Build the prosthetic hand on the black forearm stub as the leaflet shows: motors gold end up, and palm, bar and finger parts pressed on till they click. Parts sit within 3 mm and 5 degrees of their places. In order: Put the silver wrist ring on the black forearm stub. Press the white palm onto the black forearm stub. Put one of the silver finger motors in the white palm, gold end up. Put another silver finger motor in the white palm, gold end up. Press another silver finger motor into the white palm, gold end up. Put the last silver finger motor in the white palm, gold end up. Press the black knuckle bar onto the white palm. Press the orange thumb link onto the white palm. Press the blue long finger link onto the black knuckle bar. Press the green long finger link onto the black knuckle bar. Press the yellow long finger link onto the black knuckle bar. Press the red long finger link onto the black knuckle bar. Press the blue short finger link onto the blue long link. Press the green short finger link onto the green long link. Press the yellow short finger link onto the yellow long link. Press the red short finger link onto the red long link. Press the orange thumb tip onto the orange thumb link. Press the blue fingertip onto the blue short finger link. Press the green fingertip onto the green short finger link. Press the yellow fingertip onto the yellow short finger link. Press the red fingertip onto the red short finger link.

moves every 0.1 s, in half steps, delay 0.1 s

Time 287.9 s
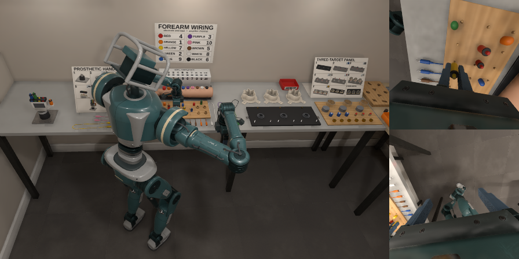C545 R554780516500600500516500401110e561731442 L490821616501600500496500600017e417751625

L500464500
L492448497
L480436497
L453438498
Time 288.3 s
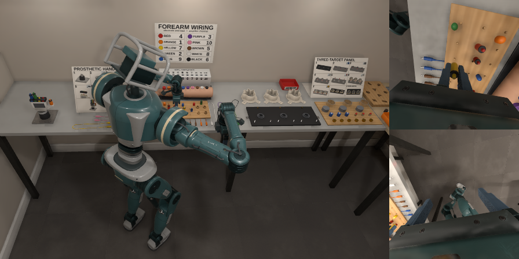C545 R554780516500600500516500401110e561731442 L490813616501600500496500600017e415748626

L429446500
L415458497
L412464494
L412470494500500503500
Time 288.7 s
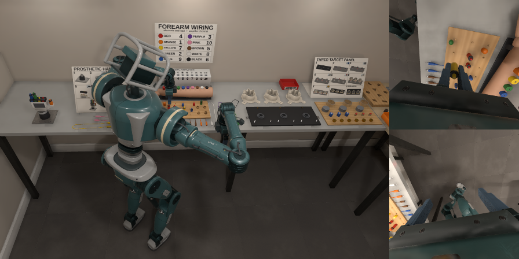C545 R554780516500600501516500401110e561731442 L477801615502600500496500600017e402742628

L411470495
L411470495
L411470495
L411472498
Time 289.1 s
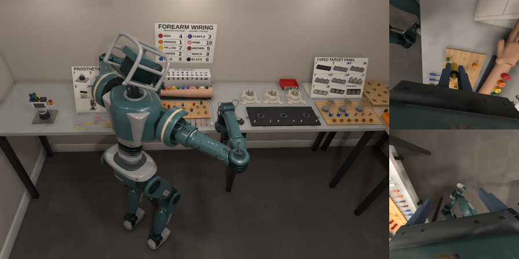C545 R554780516500600501516500401110e561731442 L458795614501600500496500600017e383738626

L409472502499500501500
L408474504
L408474506
L409474511
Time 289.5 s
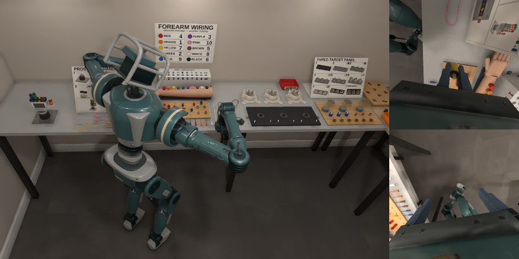C545 R554780516500600501516500401110e561731442 L438789615501600500496500600017e363734618

L409476514
L408478518
L409482519
L409482522
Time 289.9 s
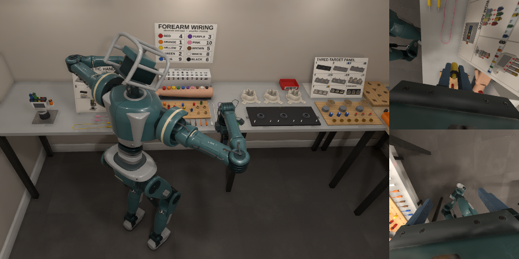C545 R554780516500600501516500401110e561731442 L419784617501600500496500600017e345731603

L408482521
L408484518e455498423
L409484514
L409486511
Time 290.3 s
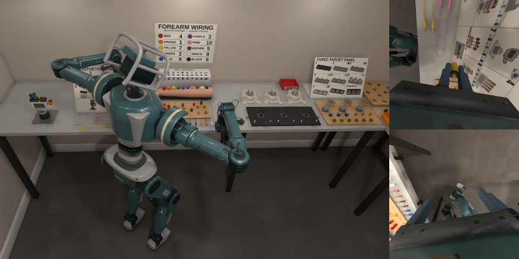C545 R554780516500600501516500401110e561731442 L399780622501600500496500600017e333729585

L407488508
L405492504
L405496498500498500500e484502426
L404498491
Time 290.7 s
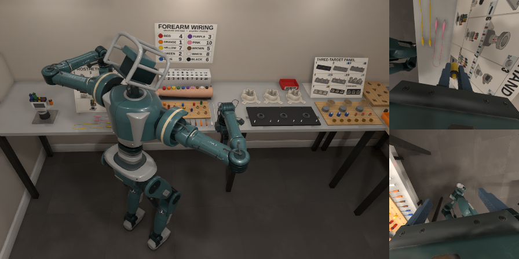C545 R554780516500600500516500401110e561731442 L379777624501600500496500600017e327728569

L405498484
L404498480500498503500e495502432
L404500477
L407500477500498500500
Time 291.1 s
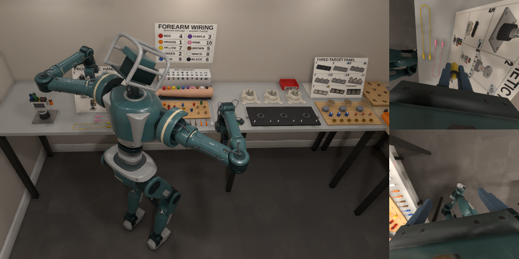C545 R554780516500600501516500401110e561731442 L358777621501600500495500600017e325729554

L408498475500498500500
L410498474e505504453
L410500471499498501500
L411502473499496501500
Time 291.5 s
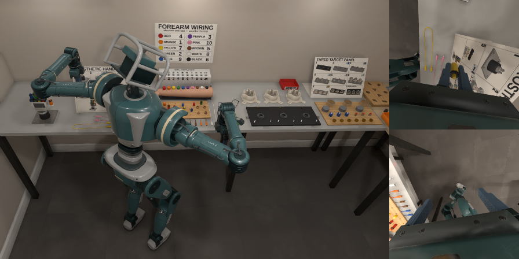C545 R554780516500600500516500401110e561731442 L339777615501600500494500600017e326729542

L410502474
L407502474e503504480
L405504475
L407506477
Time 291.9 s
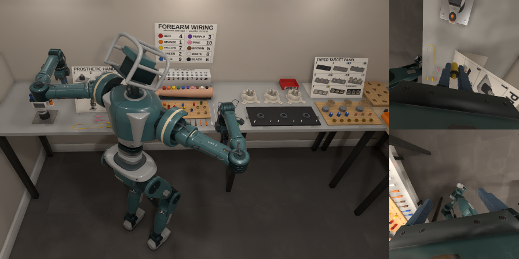C545 R554780516500600500516500401110e561730442 L319777610501600499492501600017e327729536

L407506474
L408504473e500504503
L410504474
L417504478
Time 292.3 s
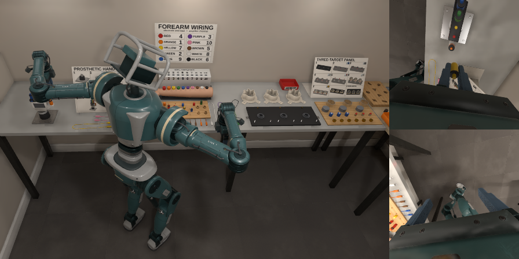C545 R554780516500600500516500401110e561731442 L299778604501600499492501600017e327729535

L427502480
L444504485
L459502490
L479500496
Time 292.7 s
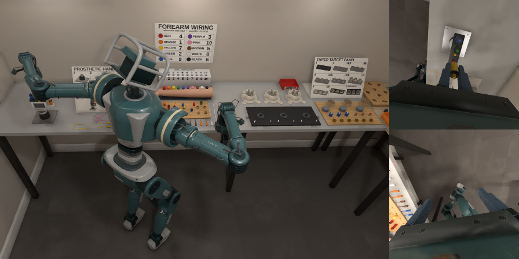C545 R554780516500600501516500401110e561731442 L283779600501600499492501600017e326729539

L493500499
hold
hold
hold
L500504500
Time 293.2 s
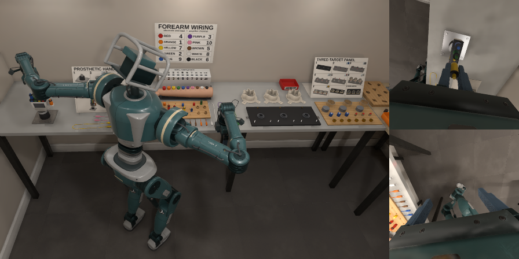C545 R554780516500600500516500401110e561731442 L280779599500600499492501600017e326728540

L500508500
L501514501
L503518503
L501520501
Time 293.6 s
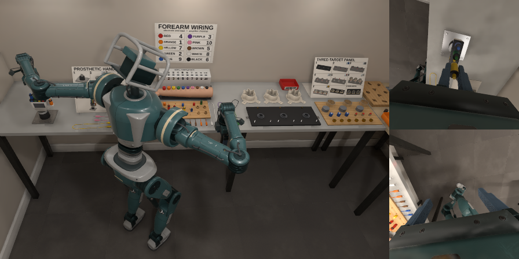C545 R554780516500600500516500401110e561731442 L280781599500600499492501600017e326729540

L500520500
L500520500
L501518501
L501514501
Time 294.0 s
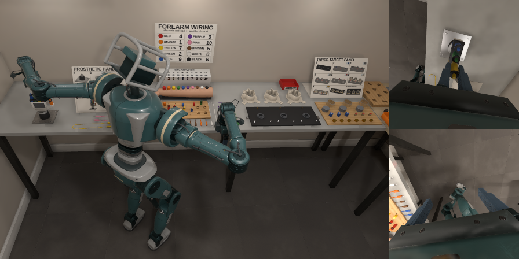C545 R554780516500600500516500401110e561731442 L281785600500600499492501600017e326731540

L500510500e501512499
hold
hold
L500500500
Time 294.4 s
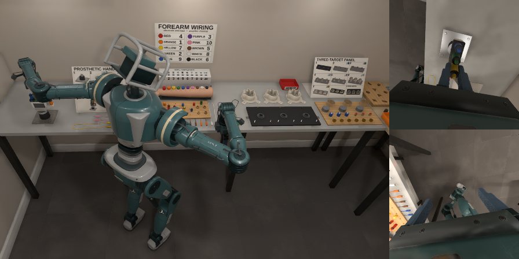C545 R554780516500600500516500401110e561731442 L281787600500600499492501600017e326733540

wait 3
L500502500
hold
L503504500
L503504500
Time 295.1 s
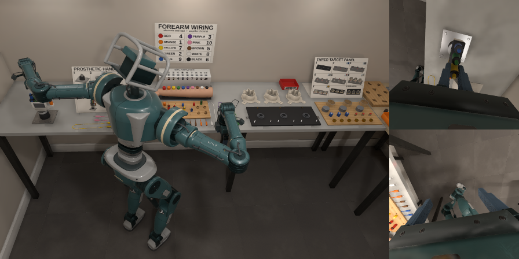C545 R554780516500600500516500401110e561731442 L281788600500600499492501600017e326733540

L501506499
L499506499
L499506501
L499506501
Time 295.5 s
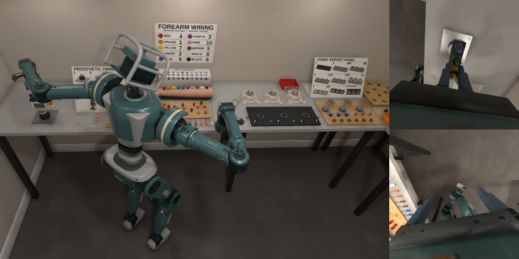C545 R554780516500600500516500401110e561731442 L281789599500600499492501600017e326733540

L501506501
L500506500
L500506500
L500508500
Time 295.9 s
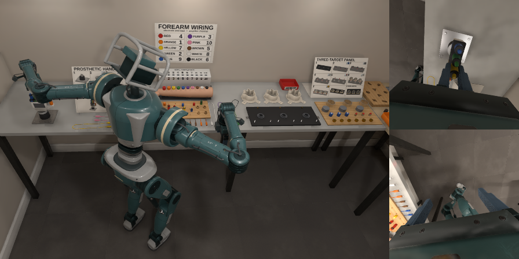C545 R554780516500600500516500401110e561731442 L281790600500600499492501600017e326734540

L500508500
L500506500
L500508500
L500508500
L500500500
hold
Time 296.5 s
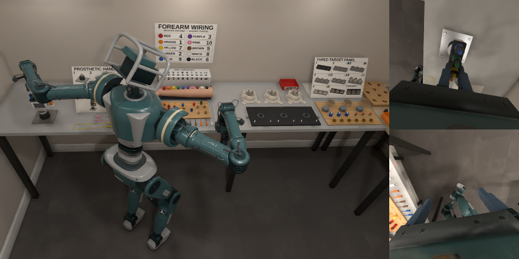C545 R554780516500600501516501401110e561731442 L281791600500600500492500600017e326734540

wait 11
L500498500
hold
hold
hold
L500500500
hold
hold
hold
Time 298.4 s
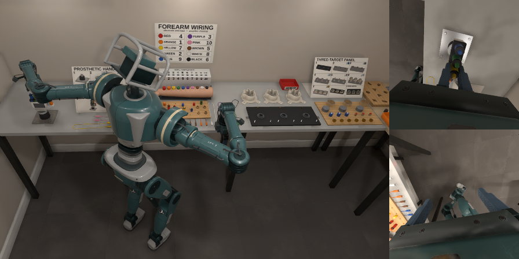C545 R554780516500600500516500401110e561731442 L281791600500600499492501600017e326734540

hold
hold
L500500500500498500515
L500500500500498500512
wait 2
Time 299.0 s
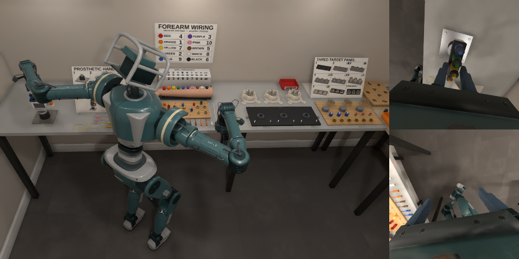C545 R554780516500600500516500401110e561731442 L281791600501600499491501600029e326734540

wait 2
L500494500
L501488501
L501480501
L500476500
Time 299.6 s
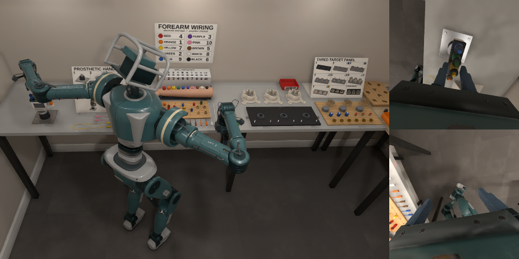C545 R554780516500600500516500401110e561731442 L281789600500600499491501600029e326733540

L500474500
L500474500
L500478500
L501482499
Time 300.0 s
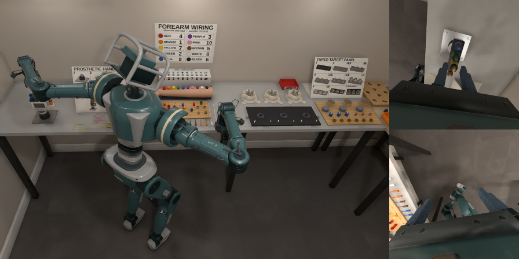C545 R554780516500600500516500401110e561731442 L281784600500600500491501600029e326731540

L503476500
L506468503
L524466507
L548470512
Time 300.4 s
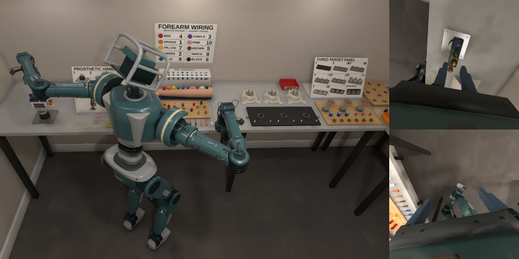C545 R554780516500600500516500401110e561731442 L282778600500600500491500600029e326728540

L572484516e504502476
L586496522
L593500523
L595500525
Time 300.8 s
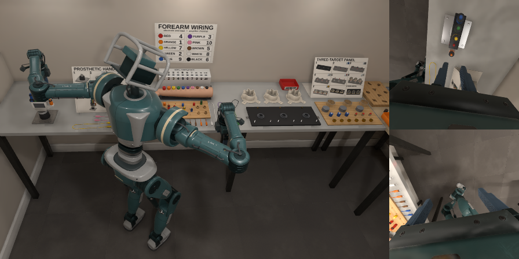C545 R554780516500600500516500401110e561731442 L298775604500600500491500600029e327727536

L595500525e500508497
L592502525
L592504527
L592504527
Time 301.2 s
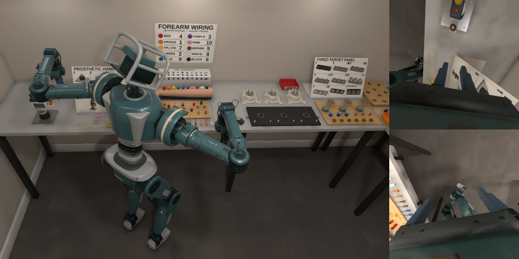C545 R554780516500600500516500401110e561730442 L318775609500600499491501600029e327728535

L593502529
L595504530e494504534
L592508530
L589508527
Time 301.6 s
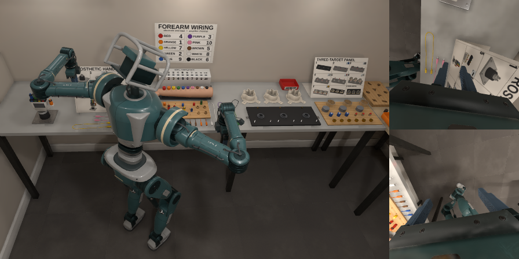C545 R554780516500600501516500401110e561731442 L338776615500600499491501600029e326727540

L589506527
L590506526e497504557
L590506526
L592506527
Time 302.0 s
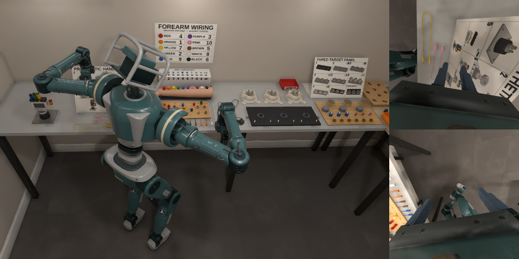C545 R554780516500600500516500401110e561731442 L358777621500600499491501600029e325727552

L592508525
L590508523
L589510519501502499500e516510576
L592510516
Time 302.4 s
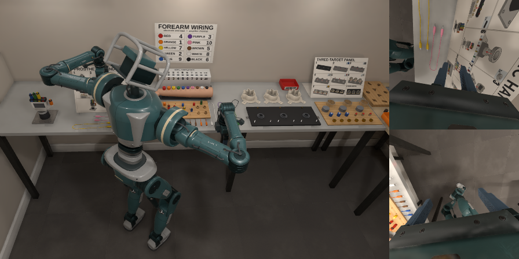C545 R554780516500600500516500401110e561731442 L377779626500600499491501600029e327727568

L593510515
L593508512500502500500
L593508506
L593508503
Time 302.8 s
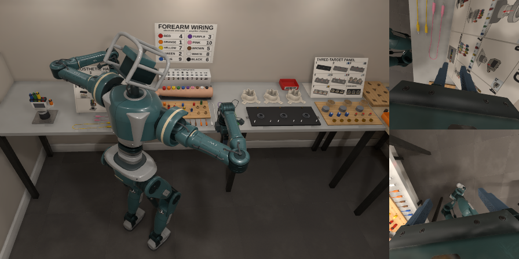C545 R554780516500600500516500401110e561731442 L397781628500600500493500600029e333729585

L595508502501502499500
L598510502
L596512503500502500500
L593512503500502500500
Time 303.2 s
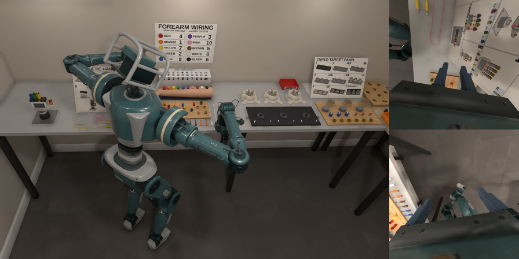C545 R554780516500600500516500401110e561731442 L418783629500600500494500600029e345731603

L595512502
L593514503500502497500
L592520502
L591528501500502500500
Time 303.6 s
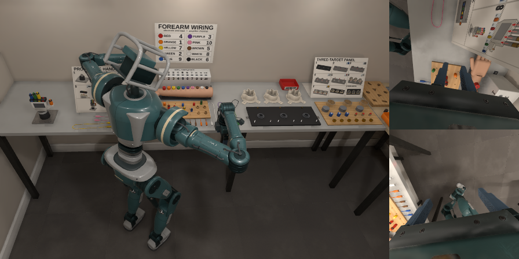C545 R554780516500600500516500401110e561731442 L438786629500600500495500600029e361734617

L588534501
L588538501e582512532
L585542503
L582542506
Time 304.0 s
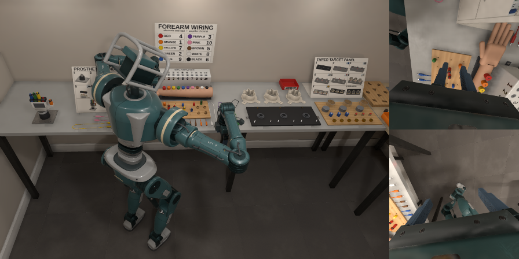C545 R554780516500600501516500401110e561731442 L457794629500600500496500600029e380738625

L581546505
L575552505
L559560503
L540564500
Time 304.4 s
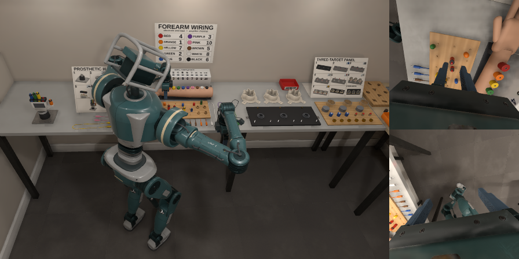C545 R554780516500600501516500401110e561732442 L473804630500600500496500600029e397742628

L520556500
L506544500
L500524500
hold
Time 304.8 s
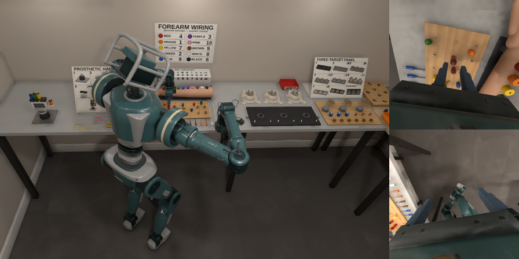C545 R554780516500600500516500401110e561732442 L477815630500600500496500600029e403748627

L500500500
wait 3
L500502497
L500504497
L500506497
